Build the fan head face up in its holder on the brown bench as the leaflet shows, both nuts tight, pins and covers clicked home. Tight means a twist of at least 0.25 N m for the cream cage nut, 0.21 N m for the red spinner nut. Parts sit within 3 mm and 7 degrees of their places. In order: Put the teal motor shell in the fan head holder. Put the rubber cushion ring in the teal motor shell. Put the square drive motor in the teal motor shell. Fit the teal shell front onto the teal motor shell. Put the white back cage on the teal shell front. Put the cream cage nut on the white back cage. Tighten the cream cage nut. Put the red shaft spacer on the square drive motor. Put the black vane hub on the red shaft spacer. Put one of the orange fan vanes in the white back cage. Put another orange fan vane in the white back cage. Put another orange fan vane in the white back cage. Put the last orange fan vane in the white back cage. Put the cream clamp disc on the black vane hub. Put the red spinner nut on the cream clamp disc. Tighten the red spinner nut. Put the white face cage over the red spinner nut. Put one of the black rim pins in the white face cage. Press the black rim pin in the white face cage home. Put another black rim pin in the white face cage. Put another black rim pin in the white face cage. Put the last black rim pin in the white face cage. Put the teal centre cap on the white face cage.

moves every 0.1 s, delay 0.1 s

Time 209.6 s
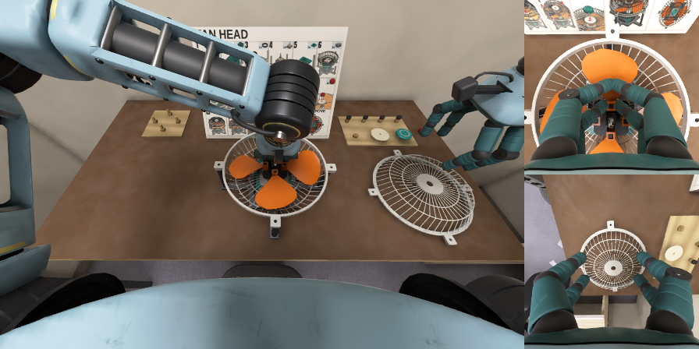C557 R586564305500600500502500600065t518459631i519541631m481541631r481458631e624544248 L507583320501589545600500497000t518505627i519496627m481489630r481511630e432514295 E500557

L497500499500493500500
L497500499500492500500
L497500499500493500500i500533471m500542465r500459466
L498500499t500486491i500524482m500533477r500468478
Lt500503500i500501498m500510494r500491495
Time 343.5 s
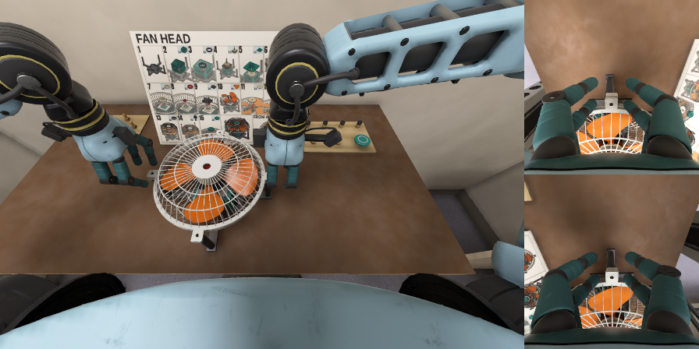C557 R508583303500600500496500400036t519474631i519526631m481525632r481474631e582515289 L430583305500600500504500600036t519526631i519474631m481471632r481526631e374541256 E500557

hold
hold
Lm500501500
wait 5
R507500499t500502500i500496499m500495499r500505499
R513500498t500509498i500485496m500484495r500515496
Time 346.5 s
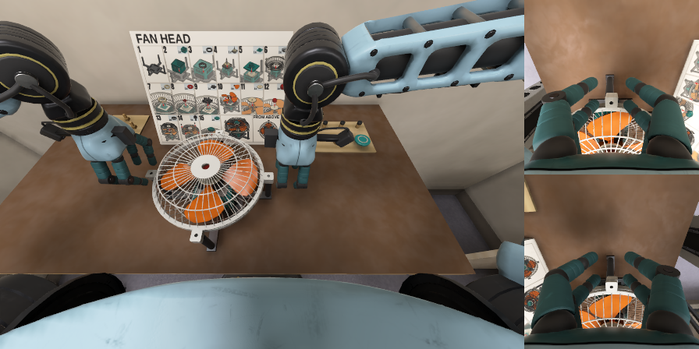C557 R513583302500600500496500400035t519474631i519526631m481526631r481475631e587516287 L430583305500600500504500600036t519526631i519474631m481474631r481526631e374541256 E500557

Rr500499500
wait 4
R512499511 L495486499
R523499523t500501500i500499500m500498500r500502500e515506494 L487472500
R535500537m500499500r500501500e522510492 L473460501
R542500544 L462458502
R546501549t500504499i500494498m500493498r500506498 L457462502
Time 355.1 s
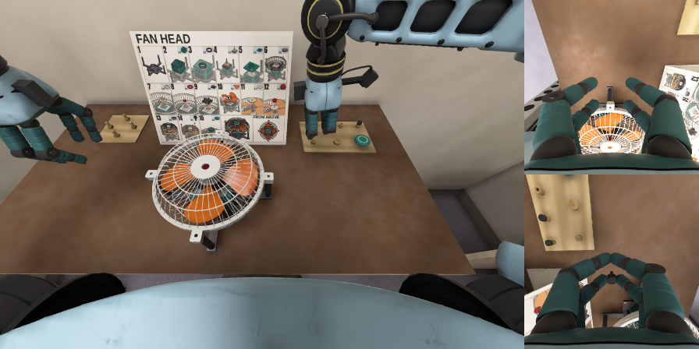C557 R530575327518598500497501400000t519493628i519505628m481513631r481487631e587516287 L411564307500600500504500600037t519526631i519474631m481474631r481526631e372542250 E500557

R453491452499500495500
R454495453499501496500
R456499454499501497500
R464507462499500498500 L501499499
R475512472499500499500
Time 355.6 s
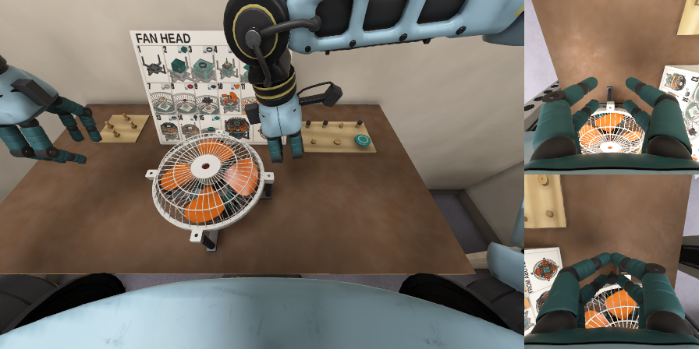C557 R512572309525597500497501400000t519493628i519505628m481513631r481487631e572509289 L412564307500600500504500600037t519526631i519474631m481474631r481526631e372542250 E500557

R487512484
hold
R499502497
hold
hold
hold
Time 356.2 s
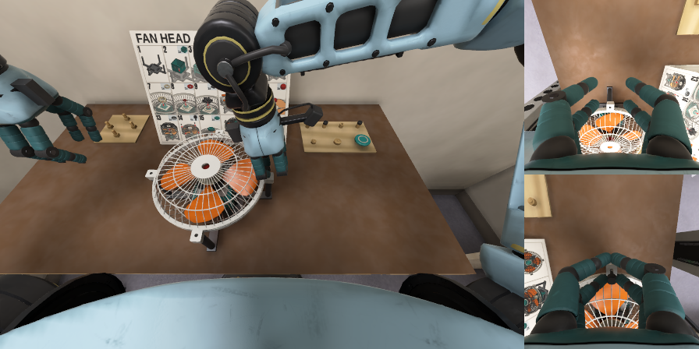C557 R505576302526597499496500400000t519493628i519505628m481513631r481487631e565509290 L412564307500600500504500600037t519526631i519474631m481474631r481526631e372542250 E500557

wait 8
R502502499500500499500
R503503499500500498500
R503504499
R502504499
R500504499
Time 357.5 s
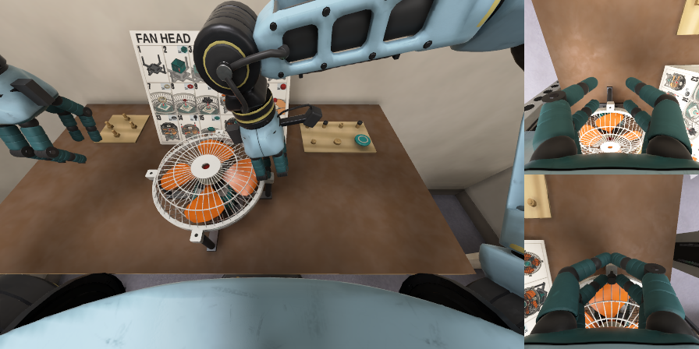C557 R506577302527596499497500400000t519493628i519505628m481513631r481487631e565509290 L412564307500600500504500600037t519526631i519474631m481474631r481526631e372542250 E500557

R500504499
R500503500500500503500
R501502499500500506500
R503502499500500509500
R505501499500500511500
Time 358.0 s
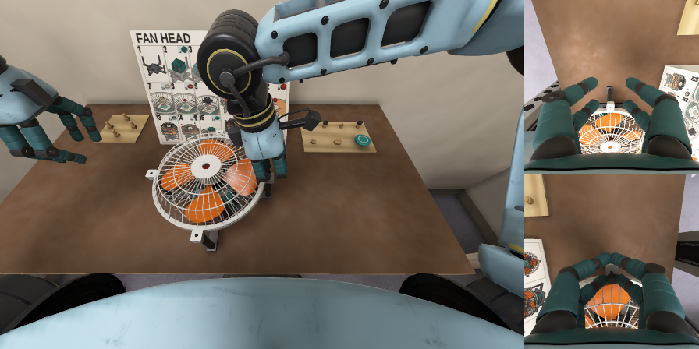C557 R506579303525597499497499400000t519493628i519505628m481513631r481487631e566510290 L412564307500600500504500600037t519526631i519474631m481474631r481526631e373542250 E500557

R506501499501500511500
R505501499500500509500
R503501499500500506500t500504499i500494497m500487494r500514494
hold
Rm500486494r500514494
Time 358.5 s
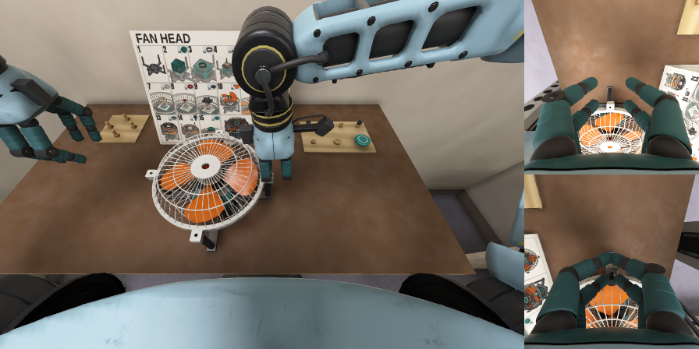C557 R507579302513599499497500400000t519493628i519504627m481511630r481489630e574512290 L412564307500600500504500600037t519526631i519474631m481474631r481526631e372542250 E500557

hold
hold
Ri500495498m500493497r500507497
Rt500505498i500493497m500492496r500508496
Rt500500502i500503504m500502503r500498503
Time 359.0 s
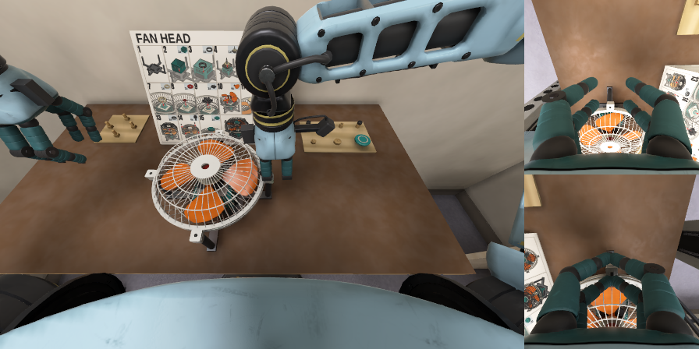C557 R507579303511599499497499400000t519494629i519504627m481505628r481495628e575512290 L411564307500600500504500600037t519526631i519474631m481474631r481526631e372542250 E500557

Rt500500502r500499503
Rt500501502i500501503
R501500499t500504500i500497501m500498501r500503501
Rt500501500i500499500m500500501r500501500
Rt500504498i500494497m500494498r500507497
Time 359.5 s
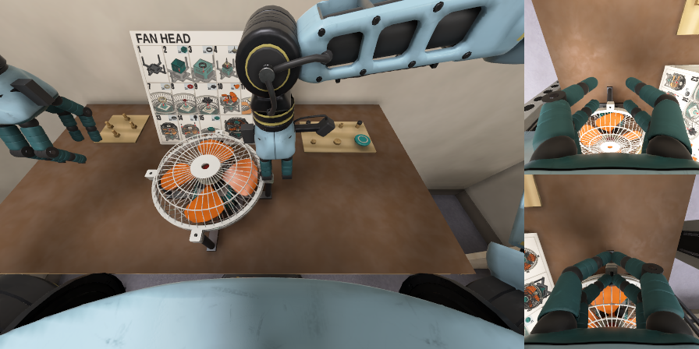C557 R507579303511599499497499400000t519493632i519507631m481507631r481493631e575512290 L411564307500600500504500600037t519526631i519474631m481474631r481526631e372542250 E500557

Rt500505497i500492496m500493497r500508496
Rt500507497i500491496m500492496r500509496
hold
Rt500506498
hold
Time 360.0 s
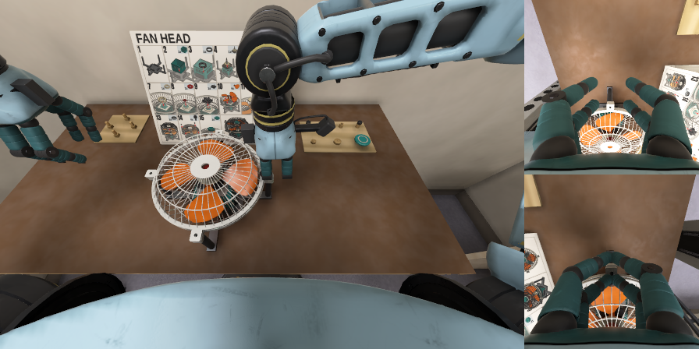C557 R507579303511599499497499400000t519494631i519506631m481506630r481494631e575512290 L411564307500600500504500600037t519526631i519474631m481474631r481526631e372542250 E500557

hold
R501500499t500505498i500493497
R501499499t500502499i500497498m500497499r500504498
R501497499501501503500t500488500i500511500m500511501r500489500
R501495499501501506500t500483500i500517500m500516501r500483500
R502493499501500509500m500516500
R502492499500500509500m500510500e516500494
R502493499e511499495
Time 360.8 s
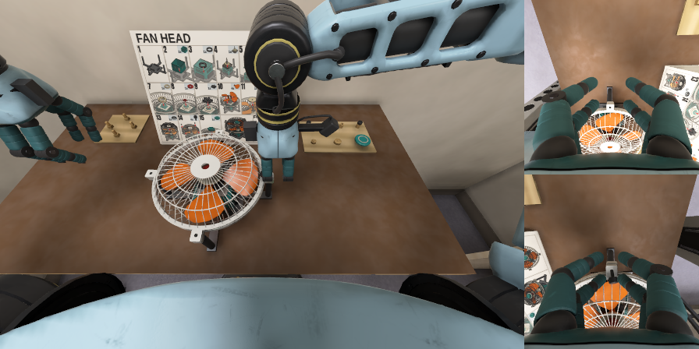C557 R507578302507600500496500400018t519482631i519516631m481516631r481484631e579512289 L412564307500600500504500600037t519526631i519474631m481474631r481526631e372542250 E500557

R501496500500500503500
hold
hold
hold
hold
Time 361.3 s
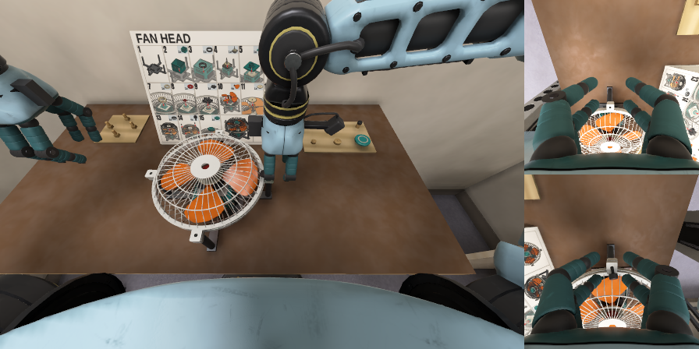C557 R507576303500600500496500400030t519477631i519523631m481523631r481477631e581512287 L411564307500600500504500600037t519526631i519474631m481474631r481526631e372542250 E500557

hold
hold
R502500499
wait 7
R498500498500500494500
R496500498500500487500
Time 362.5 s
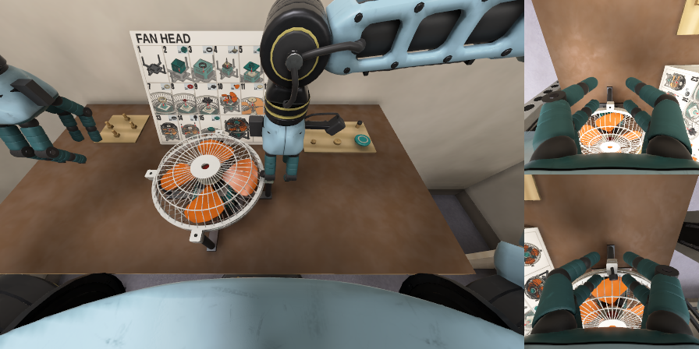C557 R507577303500600500496500400030t519477631i519523631m481523631r481477631e581512287 L411564307500600500504500600037t519526631i519474631m481474631r481526631e372542250 E500557

R493501497500500482500
R492501497500500481500
R493501497500500481500
R494502498500500482500
R496504498500500487500
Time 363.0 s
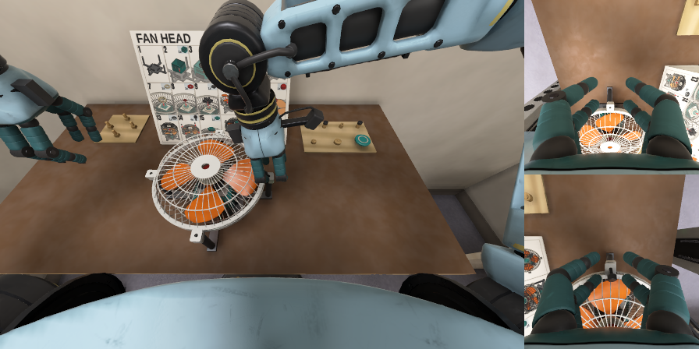C557 R505577302526597499496500400030t519477631i519523631m481523631r481477631e567509289 L412564307500600500504500600037t519526631i519474631m481474631r481526631e373542250 E500557

R498505499500500493500
R501505499
R502504499
hold
hold
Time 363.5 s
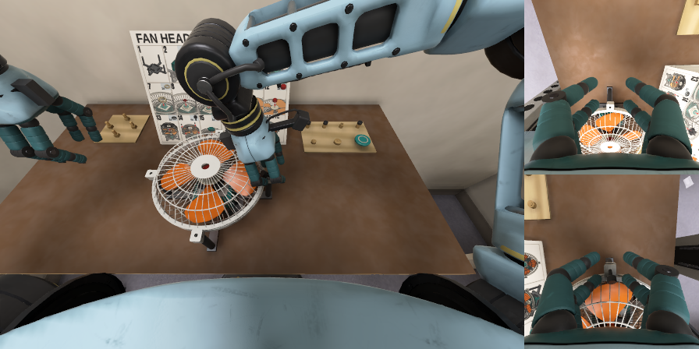C557 R504579302534594498496500400030t519477631i519523631m481523631r481477631e559509290 L412564307500600500504500600037t519526631i519474631m481474631r481526631e372542250 E500557

hold
Rt500505500i500495500m500495500r500505500
hold
Rt500505500m500495500
Rt500505500i500495500m500495500r500505500
Rt500505500i500495500m500495500r500505500
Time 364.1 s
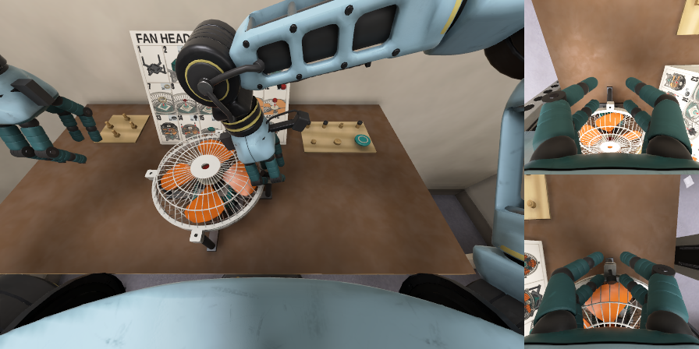C557 R504579302534594499496500400020t519482631i519519631m481518631r481482631e559509290 L412564307500600500504500600037t519526631i519474631m481474631r481526631e372542250 E500557

Rt500505500m500495500r500505500
Rt500505500i500495500m500495500r500505500
Rt500505500i500495500m500495500r500505500
Rt500505500m500501500r500499500
Rt500505500i500495500m500501499r500499499
